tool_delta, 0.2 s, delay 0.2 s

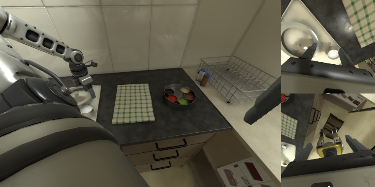R 203 125 47, 0 100 0, 70 0 -72, 110. L -282 398 434, 1 100 0, 72 0 -69, 72. Base. Head 46 43. Camera 1363, 0 68 73, 100 0 0

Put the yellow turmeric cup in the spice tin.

L420454498500499468500
